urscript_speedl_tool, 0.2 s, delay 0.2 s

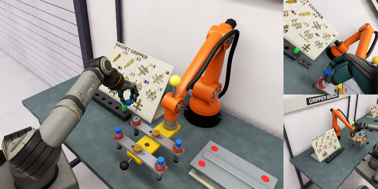R -47 541 685, 2 100 -1, 81 -1 59, 15, tips 13 25 105, 18 54 105, 3 53 105. Base. Camera 782, 1 60 80, 100 -1 0

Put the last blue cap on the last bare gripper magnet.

speedl(in_tool([-0.066, 0.015, 0.035, 0.07, -0.06, 0.13]), a=5)
rq_move(253)
set_thumb([0.000, 0.000, 0.000])
set_index([0.000, 0.000, 0.000])
set_middle([0.000, 0.000, 0.000])
set_base([0.000, 0.000, 0.00])
